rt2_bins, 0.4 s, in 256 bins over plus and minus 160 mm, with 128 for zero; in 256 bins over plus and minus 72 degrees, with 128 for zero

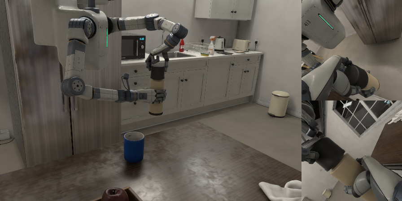R 403 13 151, 42 90 -6, 91 -42 6, 54, tips 15 13 124, 21 82 125, 4 81 125, -13 83 121, -28 87 108. L 396 -4 274, 0 0 -100, 99 -13 0, 65, tips 15 -7 124, 24 -87 126, 7 -87 125, -10 -43 56, -22 -42 51. Camera 585 -1290 539, -16 93 -32, 98 18 4

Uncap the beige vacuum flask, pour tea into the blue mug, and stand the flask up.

0 128 128 128 128 128 128 151 128 128 128 128 128 128 128 128 128 128 128 128 128 128 128 128 128 128 128 128 156 124 128 128 128 128 128 128 128 128 128 128 128 128 128 128 128
